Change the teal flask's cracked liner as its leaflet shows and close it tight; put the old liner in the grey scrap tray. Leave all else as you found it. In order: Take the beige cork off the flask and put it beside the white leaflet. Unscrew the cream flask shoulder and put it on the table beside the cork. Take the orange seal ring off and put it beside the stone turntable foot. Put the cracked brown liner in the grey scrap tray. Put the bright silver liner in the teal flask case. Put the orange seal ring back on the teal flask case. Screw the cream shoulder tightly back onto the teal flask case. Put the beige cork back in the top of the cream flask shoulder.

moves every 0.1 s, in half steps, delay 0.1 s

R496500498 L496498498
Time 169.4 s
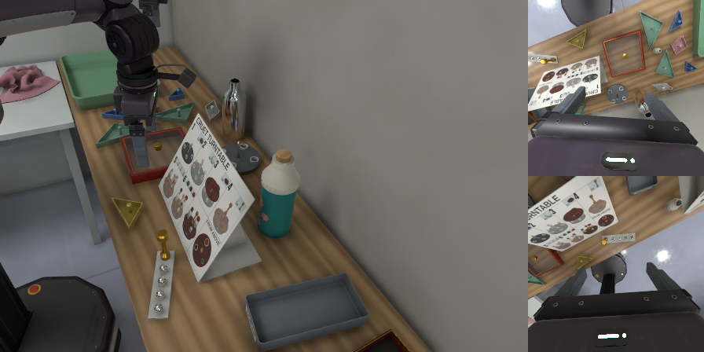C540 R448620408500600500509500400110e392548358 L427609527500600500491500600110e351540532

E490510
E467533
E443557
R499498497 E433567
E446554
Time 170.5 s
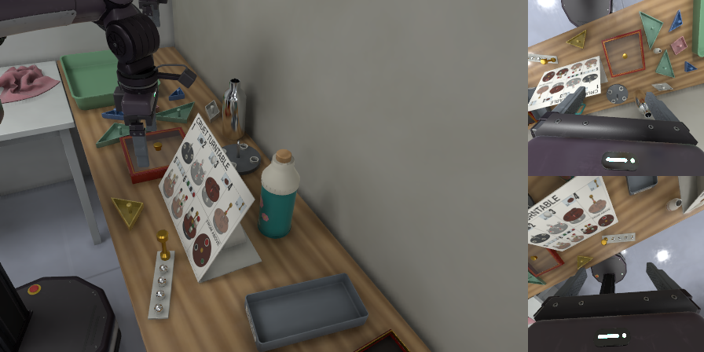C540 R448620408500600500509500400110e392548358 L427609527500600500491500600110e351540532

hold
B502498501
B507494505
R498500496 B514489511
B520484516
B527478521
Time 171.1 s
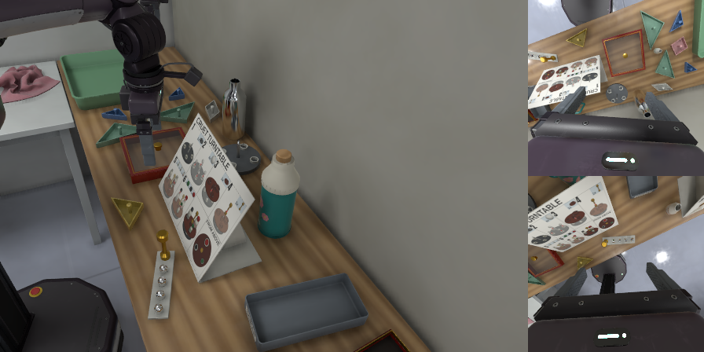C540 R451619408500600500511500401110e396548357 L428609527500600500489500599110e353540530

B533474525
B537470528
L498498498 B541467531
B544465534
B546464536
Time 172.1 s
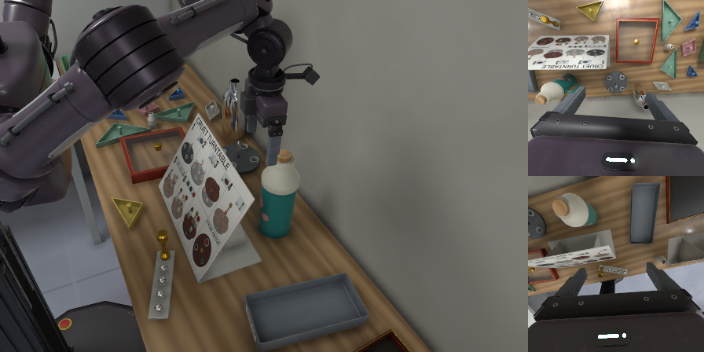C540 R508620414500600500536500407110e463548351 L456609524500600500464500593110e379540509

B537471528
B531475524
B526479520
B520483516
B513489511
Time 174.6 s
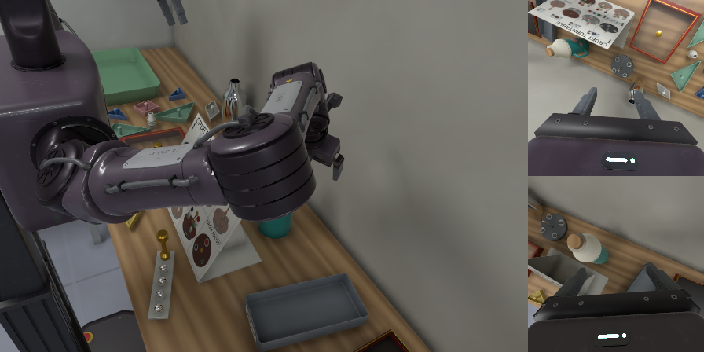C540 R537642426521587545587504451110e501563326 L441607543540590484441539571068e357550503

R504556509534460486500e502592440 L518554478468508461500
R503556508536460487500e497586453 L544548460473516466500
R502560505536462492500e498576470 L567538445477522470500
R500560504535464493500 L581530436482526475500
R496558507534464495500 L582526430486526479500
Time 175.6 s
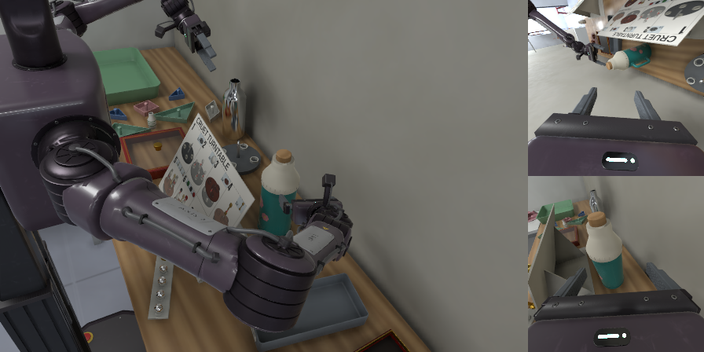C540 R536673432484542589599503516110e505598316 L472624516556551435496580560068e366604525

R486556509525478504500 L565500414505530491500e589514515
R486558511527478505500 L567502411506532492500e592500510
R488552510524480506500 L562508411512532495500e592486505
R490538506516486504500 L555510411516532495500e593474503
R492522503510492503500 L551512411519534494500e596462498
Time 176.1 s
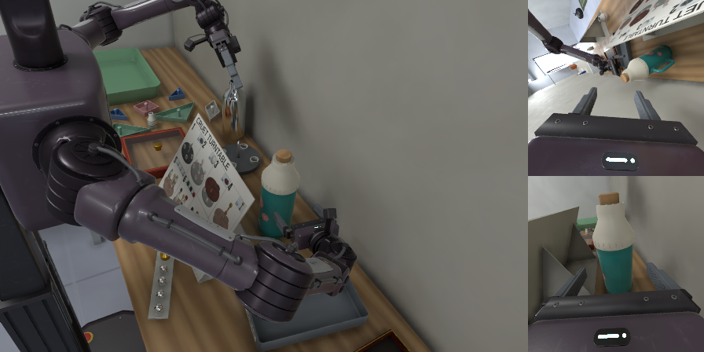C540 R533687435466522591594501535110e508618330 L489625495540553425517576563068e389606528

R493508501 L548518412522536496500e602452485
L547526414529536497500e605440476
L547534418538538497500e610426462
L544540428544538498500e612418445
L541544442547538497500e604410430
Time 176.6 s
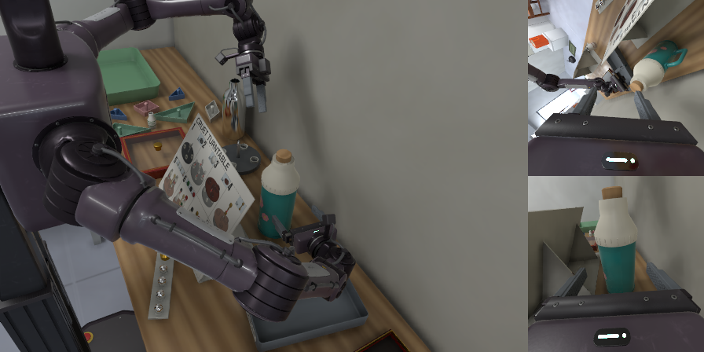C540 R532690436462517591592500539110e508623333 L504633469513573433547555569068e416591523

L540544458549538496500e594408414
L537540472550536495500e585418402
L535536484552534495500e577432391
L537530494551534493500e570450387
L536522496547532493500
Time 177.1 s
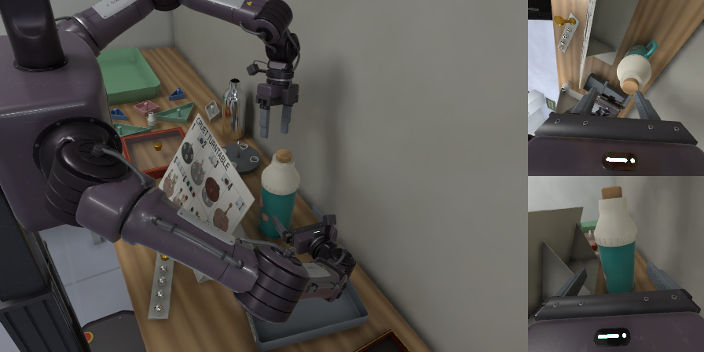C540 R532690436462517591592500538110e508623333 L516645460499596473573519566068e441568499

R497498501 L528516499539526495500
L520510501529518497500
L508504502513508496500
L497500501504502497500
hold
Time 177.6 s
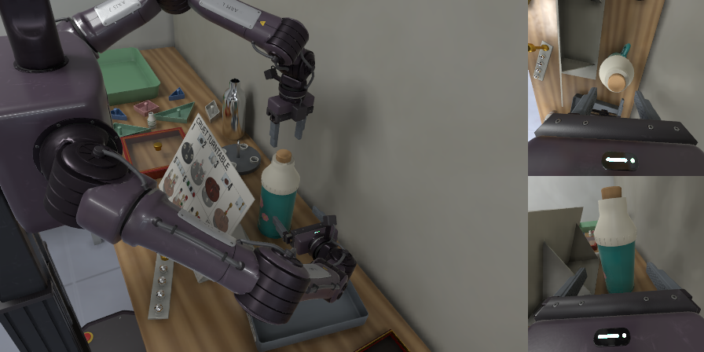C540 R533690435462517591592501538110e508623333 L523648460500600500584500554068e450563480

hold
hold
hold
R496496498 L494500499
L491500500
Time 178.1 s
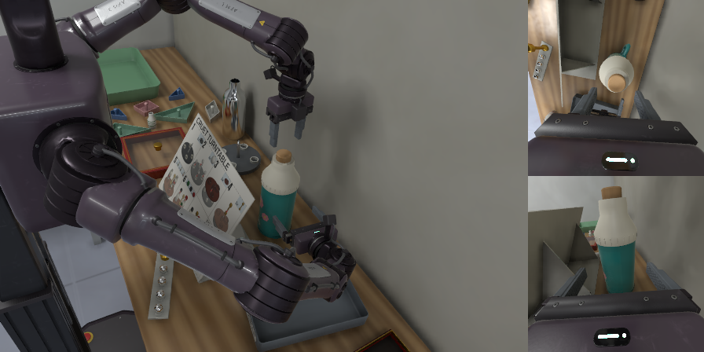C540 R533690436462517591592501538110e508623333 L523648460500600500584500554068e450563480

L493498501
hold
hold
R493500510 L497506501
R488502523 L496514503
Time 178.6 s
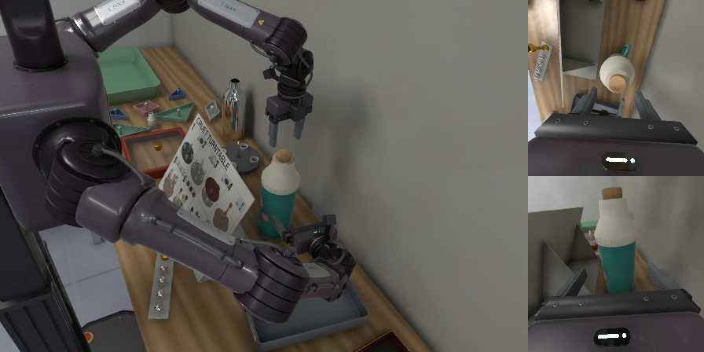C540 R532690435462517591592501538110e508623333 L522648460500600500584500554068e450563480

R482506543501500498500 L496520503
R477508558 L497524505499500502500
R476510560 L497524505
R478508556500500500500 L498524504
R477506549 L496522503
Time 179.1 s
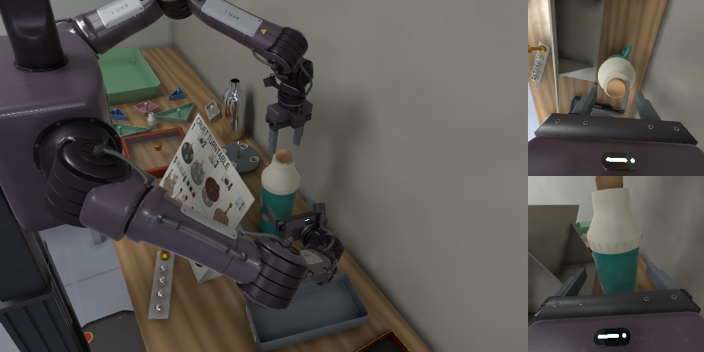C540 R528692449462517591592500539110e508626340 L523654460499600500584501554068e451566480

R480508544 L496520503
R478508543 L495520502
R479506541 L496520500
R484504535 L497516501
R487502525 L497512501
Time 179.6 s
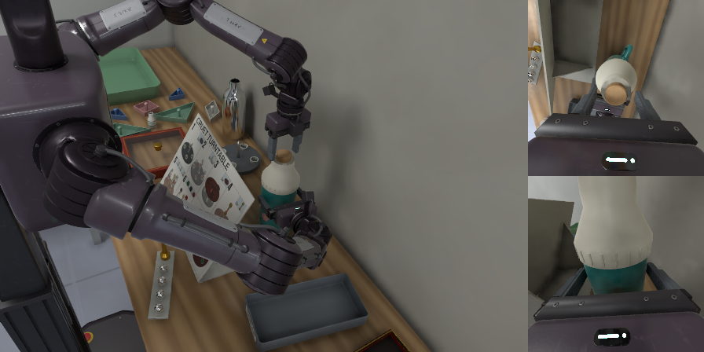C540 R523695461462517591592500539110e508630349 L523660461499600500584501554068e452569481

R491500513 L496506500
hold
hold
R498498499500500500460 L496498500500502500460
R498498499500500500460 L497498501500502500460
R496498500500500500460 L497498501500500500460
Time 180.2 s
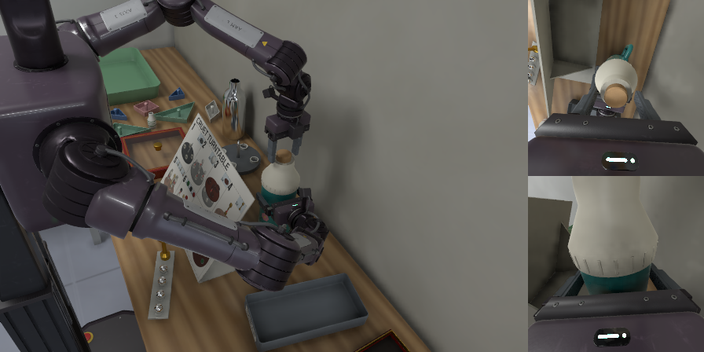C540 R522695463462517591592500539110e507631351 L523662461499600500585501553068e453570482

hold
L495498502500500500460
L495498502500500500460
L496498500500500500460
R497498501501500498460
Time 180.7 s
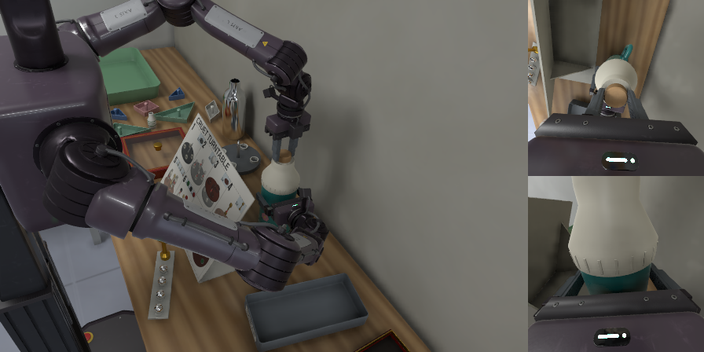C540 R522695463462517591592500539109e507631351 L523662461499600500585501553040e453570481

R496498500500500500490
R497498501500500500490
R496498500500500500490
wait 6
L496492503
L496480503
L497450501
R497498501 L495434502501502498500
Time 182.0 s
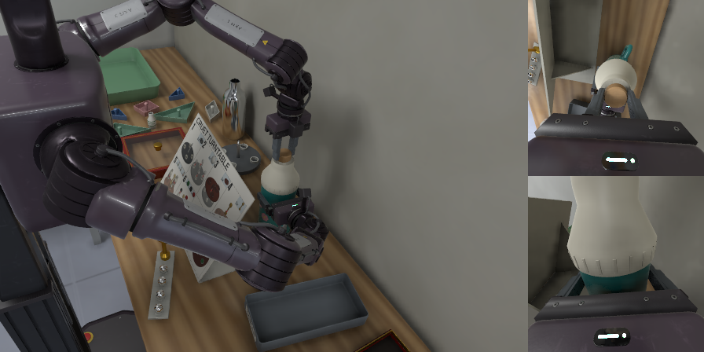C540 R522695463462517591592500538103e507631351 L523660461499600500585501553040e452569481

L486438509500512500500e484464492
L479454518500526500500
L471486534500544500500
L462518548500560500500
L455542556500572500500
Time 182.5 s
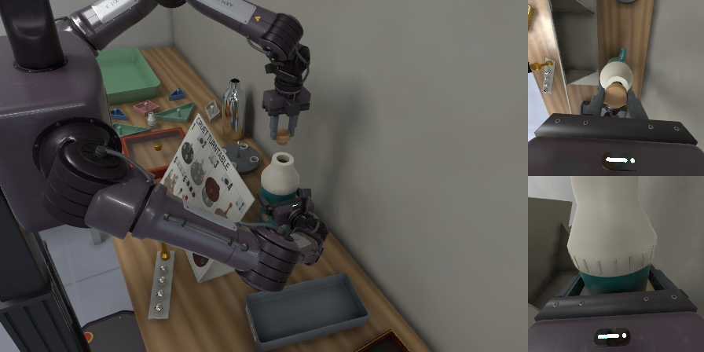C540 R522695463462517591592500538103e507631351 L521647464500600500592500540040e447560483

L452552558500576500500e476512551
L449558559500580500500e478530560
L449558559500580500500e478538560
L451560556500576500500e478544556
L454562550500572500500e477552553
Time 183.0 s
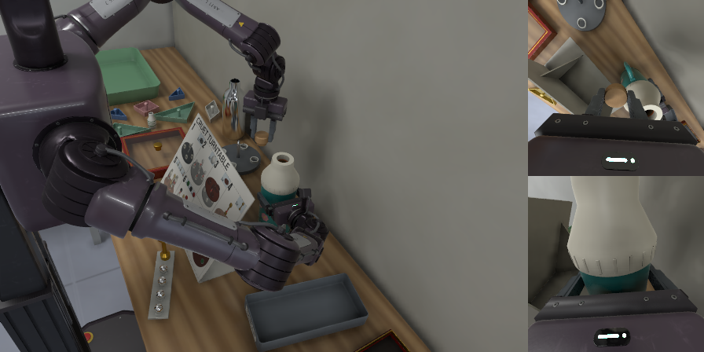C540 R522695463462517591592500538103e507631351 L507662481500600500593500463040e438564499

L459566544500564500500e481554544
L465568536500556500500e487550534
L474574529500544500500e497552523
L478580525500534500500e502556517
L485586517501524498500e508562511
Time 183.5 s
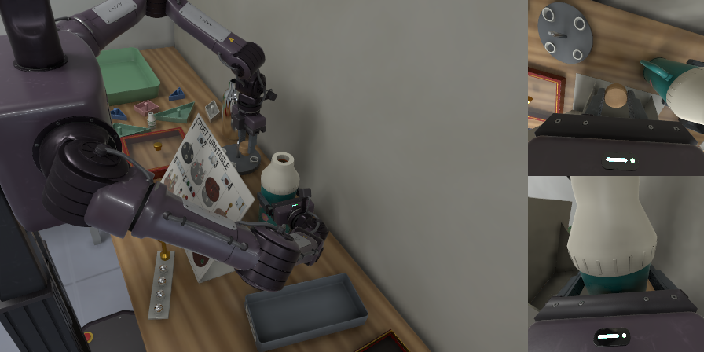C540 R522695464462517591592500538103e507631351 L497681493499600500557500418040e433578511

L490590511501514498500e510570507
L495594504e517568498
L497596501500502500500e526562489
L498596499e526562480
L498592499e524556476
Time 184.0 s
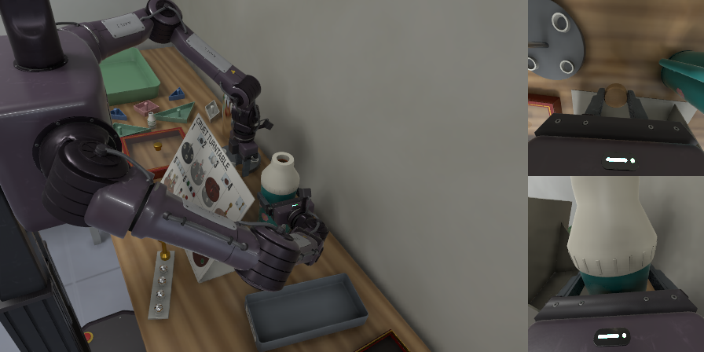C540 R522695464462517591592500538103e507631351 L495708496499600500546501411040e436595512

L498570499e517546480
L498544499e509540487
L498526499e501536494
L497518501501500498528
L497508501
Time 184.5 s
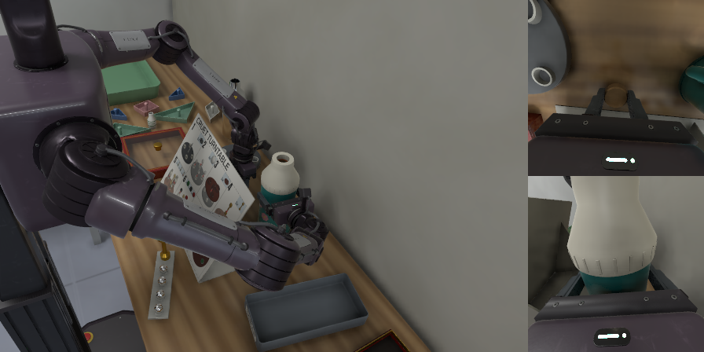C540 R522695464462517591592500538103e507631351 L495725496499600500546501411040e439608508

hold
hold
hold
hold
hold
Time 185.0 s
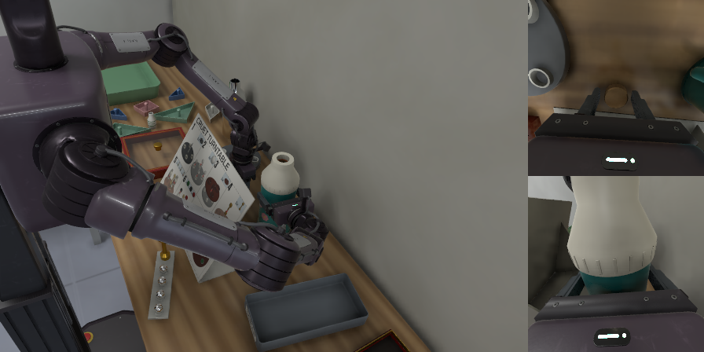C540 R522695464462517591592500538103e507631351 L495726496500600501546501411063e439609508

hold
hold
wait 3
L499498502
hold
L498498499
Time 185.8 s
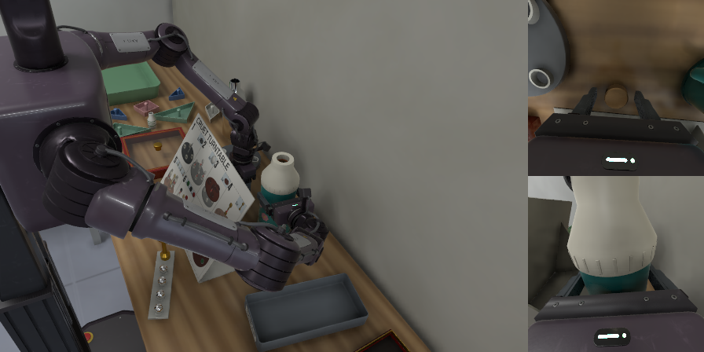C540 R522695464462517591592500538103e507631351 L495726496500600501546501411068e439609508

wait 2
L498484499
L498468499
L499444497500502500500
L501424494500508500516
L510404485500522500500
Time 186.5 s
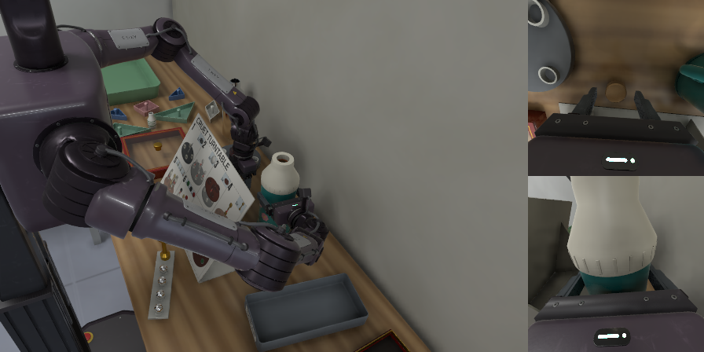C540 R522695464462517591592500538103e507631351 L495719496500600501545501411068e437604510

L517396473499540502500
L527396460499560502500
L536398449500576500500
L540400444500586500500
L541402442499588502500e536432444
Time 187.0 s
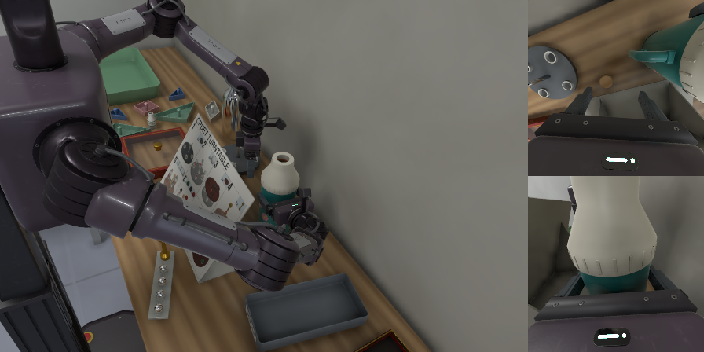C540 R522695464462517591592500538103e507631351 L502692487500600500501500400084e439587508

L541402442499588502500
L543400443500590500500
L540402444500590500500
L539404446500588500500
L537416450500582500500
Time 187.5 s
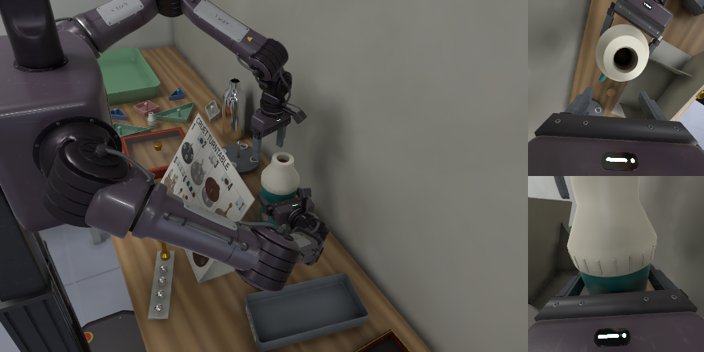C540 R522695464462517591592500539103e507631351 L513667473500600500430500429084e446568492

L535438455500574500500
L523490469500554500500
L512540481500532500500
L504564493498516499500
L499564502
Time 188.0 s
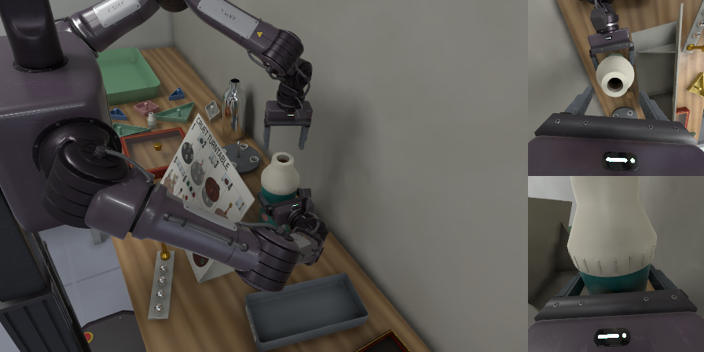C540 R522695464462517591592500538103e507631351 L523656460500600501401500489084e450562478

L496548503
L496530500
L496514500
hold
hold
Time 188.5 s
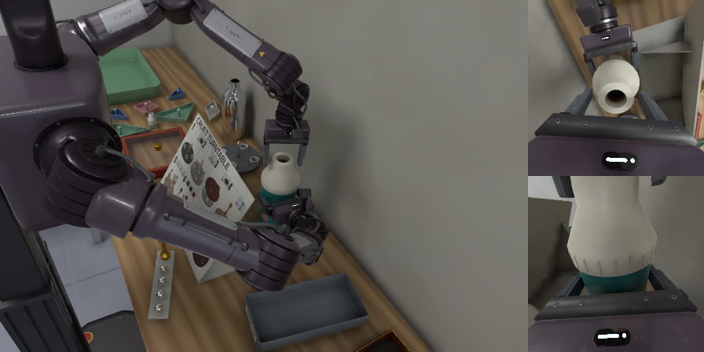C540 R522695464462517591592500538103e507631351 L523667460500600500400500491084e453568479

L497498501
L497498501500500500460
L496498500500500500460
L496498500500500500460
hold
hold
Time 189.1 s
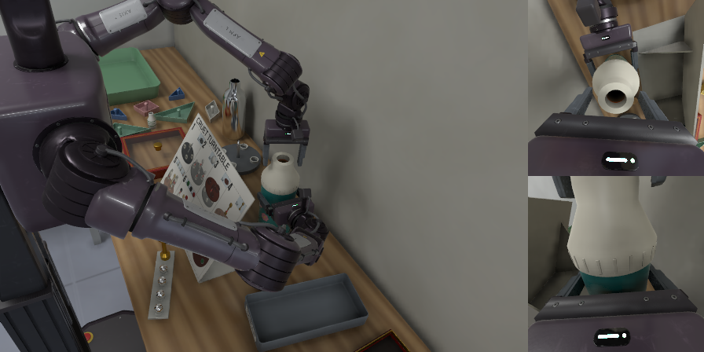C540 R522695464462517591592500538103e507631351 L523667460500600500400500491079e453568479

L497500501500500500460
L497500501500500500490
L497500501500500500490
L497500501500496500490
L497500501500476500500
L496500503500450500500
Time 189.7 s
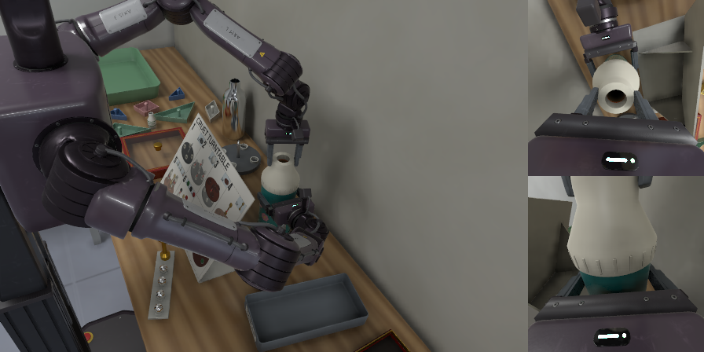C540 R522695463462517591592500539103e507631351 L523667460500600500400500491063e453569479

L496500503500420500500
L497500501500396500500
L497498501500388500500
L497498501500390500500
L497498501500390500500
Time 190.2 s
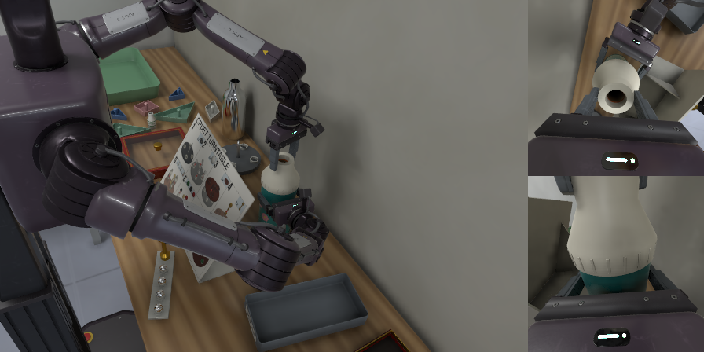C540 R522695463462517591592500539103e507631351 L523667460500600500428500430063e454574482

L496498500500390500500e503516504
L496498500498390499500e501500498
L496498500500390500500e502502496
L497498501500390500500e504510497
L497498501500390500500e501506498
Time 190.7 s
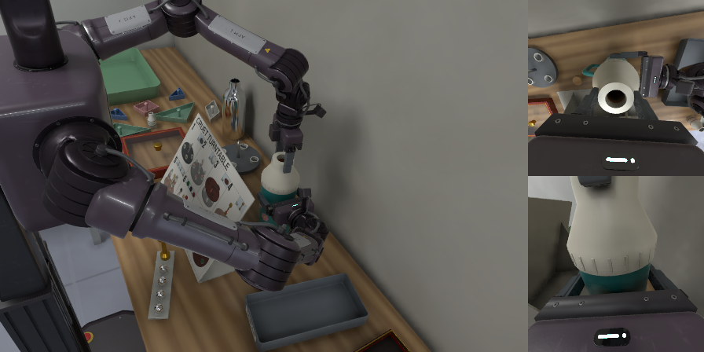C540 R522695463462517591592500538103e507631351 L523667460500600500537500407063e454577484

L496498500501390498500e503500495
L497498501501390498500e503502495
L497498501500390500500e503504495
L497498501500390500500e503502495
L497498501500390500500e504502493
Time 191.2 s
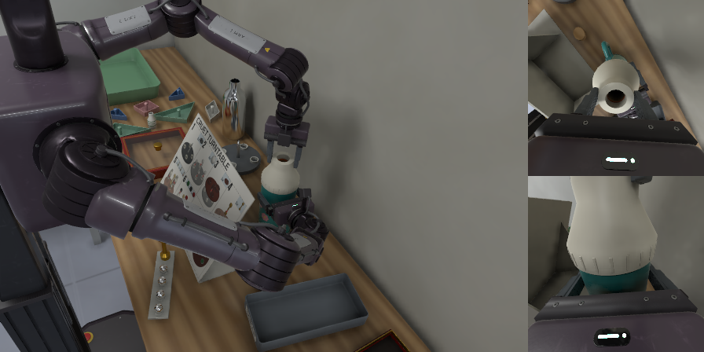C540 R522695463462517591592500538103e507631351 L523667460500600500599500487063e454577484

L497498501500390500500e503504495
L497498501500390500500e505508494
L497498501500394500500e504502493
L497498501501414498500
L497498501501438498514e505506496
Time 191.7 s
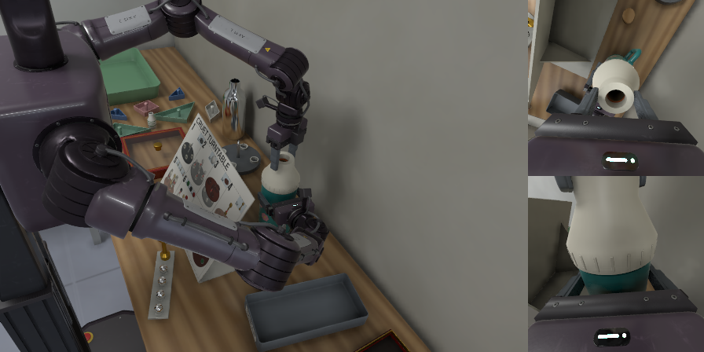C540 R522695464462517591592500538103e507631351 L523667460500600500560500580063e454577484

L496498503500466500500
hold
hold
hold
L496500500
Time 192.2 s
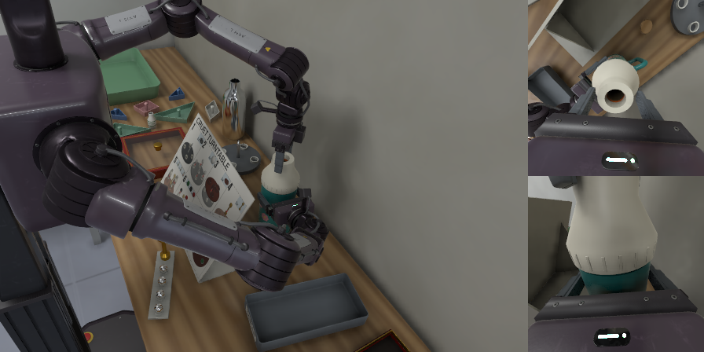C540 R522695464462517591592500538103e507631351 L523667461500600500534500594077e454578484

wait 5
L495498502
hold
L495498502
hold
hold
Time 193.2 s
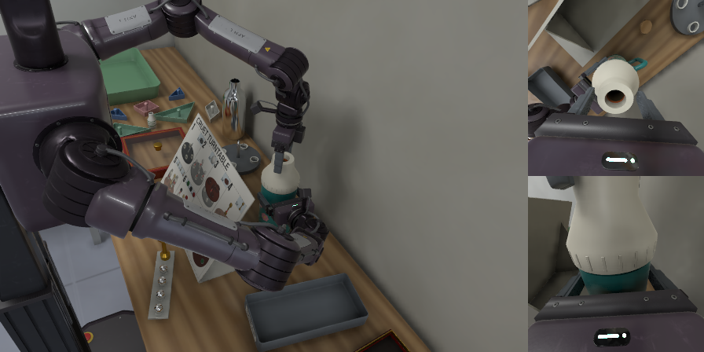C540 R522695464462517591592500538103e507631351 L523667461500600500534500594077e454578484

L496500500500546500500
L496500500500594500500e499478484
L496498500501610498500
L496496500500610500500
L497498501500610500500e500476478
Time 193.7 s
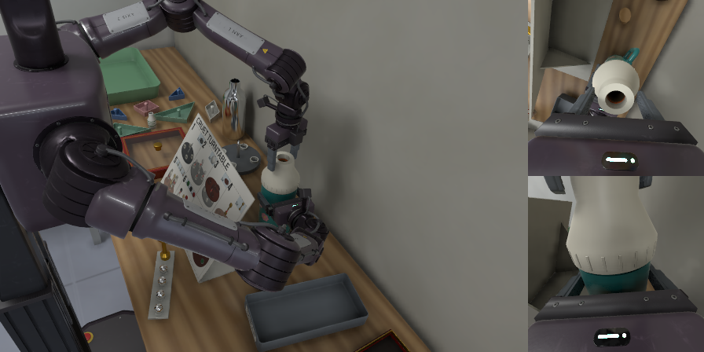C540 R522695464462517591592500538103e507631351 L523667461500600500580500560077e453573483

L497498501498610499500e499484484
L495498502500610500500e502498492
L496500500500610500500e505506496
L497498501500610500500e505506494
L496500500500610500500e504502493
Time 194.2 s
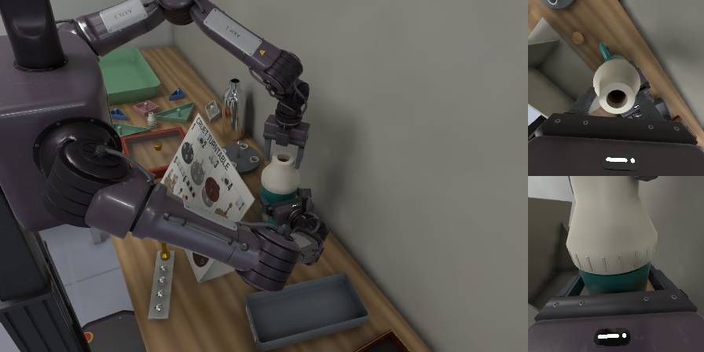C540 R522695464462517591592500538103e507631351 L523667461500600500595500469077e453569480

L496498500498610499500e503502495
L496498503498610499500e504506497
L496498503500610500500e505506496
L496498500500610500500e505506494
L496498500500610500500e505508496
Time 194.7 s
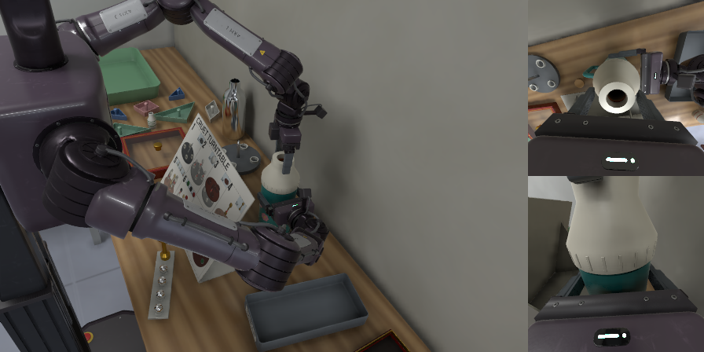C540 R522695464462517591592500538103e507631351 L523667461499600500508500400077e453569479

L497500501500610500500e503504495
L497500501500610500500e503504495
L495498502500610500500e503504495
L495498502498610499500e501502498
L497498501498602499460e506508497
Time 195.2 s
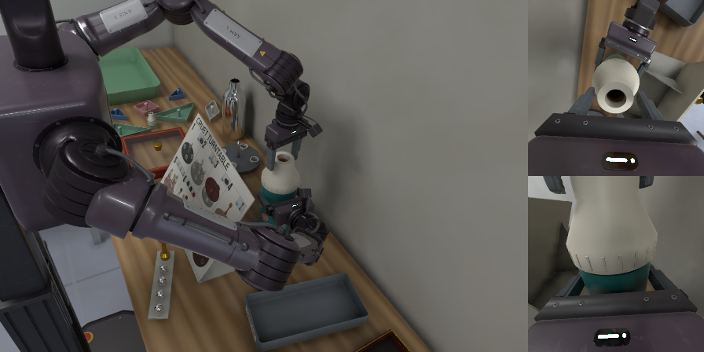C540 R522695464462517591592500538103e507631351 L523667460499600500423500437077e453569479

L497498501500562500460
L496500500500520500460
hold
L497498501500500500460
L496498500500500500460
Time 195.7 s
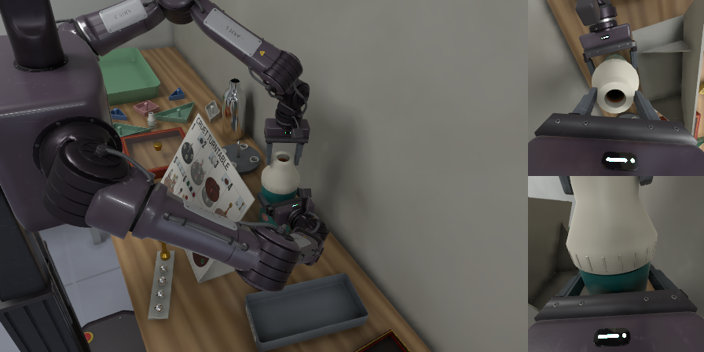C540 R522695464462517591592500539103e507631351 L523667461500600500400500491063e453568479

L495498502500496500490
L496498500500476500490
L496498500500450500490
L496498500500422500500
L496498500500400500500
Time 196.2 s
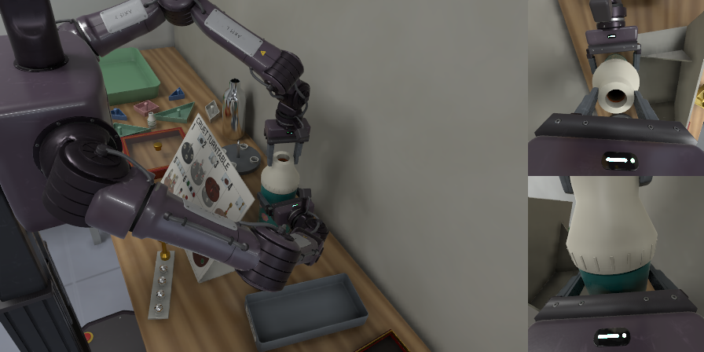C540 R522695464462517591592500539103e507631351 L523667461499600500404500472063e453570480

L496498500500392500500
L496498500500390500500
L496498500500390500500e503522506
L497498501501390498500e502510501
L497498501501390498500e503508499
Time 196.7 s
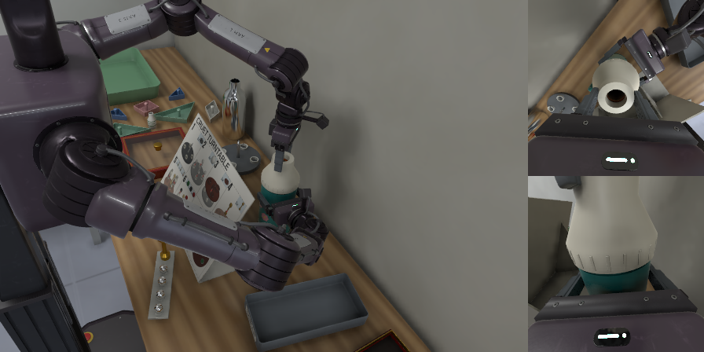C540 R522695464462517591592500538103e507631351 L523667460499600500474500403063e454577484

L496498503500390500500e502502496
L496498503500390500500e503502495
L496498500502390501500e505510494
L496498500502390501500e502506496
L496498503500390500500e504498493
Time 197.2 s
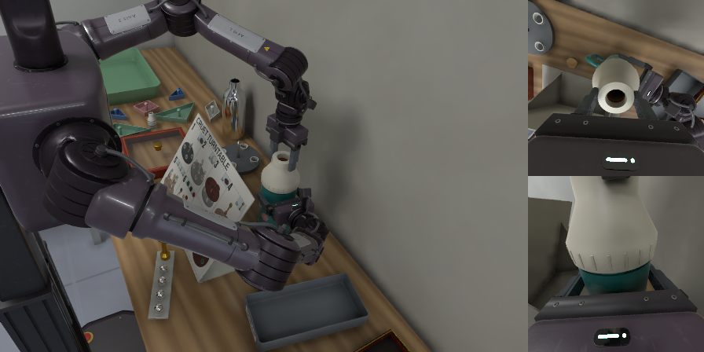C540 R522695464462517591592500538103e507631351 L523666460500600499572500431063e454577484

L495498502500390500500e505498491
L495498502502390501500e504504493
L495498502502390501500e505504491
L495498502500390500500e505500491
L495498502500390500500e505506494
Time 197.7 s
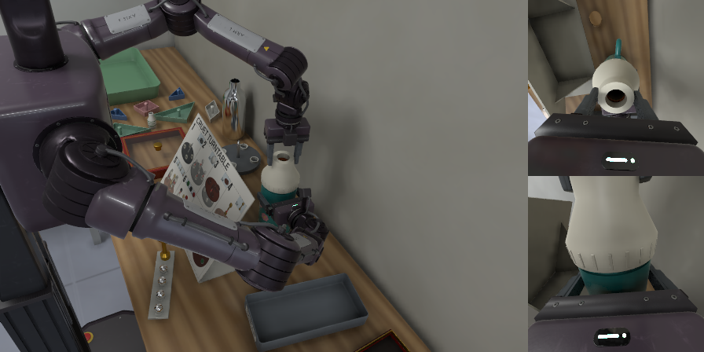C540 R522695464462517591592500539103e507631351 L523666460501600500595499530063e454577484

L495498502500394500500e506506492
L495498502500414500500
L495498502500438500514e505500491
L495498502500466500500
hold
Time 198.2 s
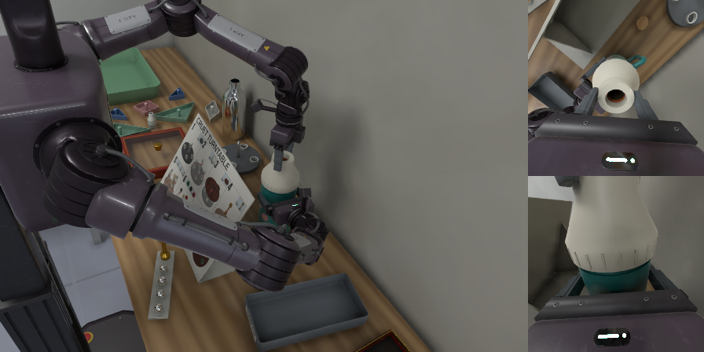C540 R522695464462517591592500539103e507631351 L523666460501600500543500590063e454577484

hold
hold
hold
hold
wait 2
L496498500500548500500
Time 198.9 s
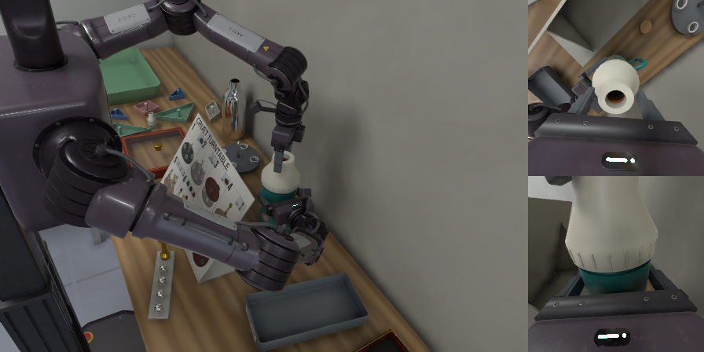C540 R522695464462517591592500538103e507631351 L523666461501600500534499594077e454576484

L496498500500594500500e500478482
L496498500500608500500
L496498503500610500500
L496498503500610500500
L497498501500610500500
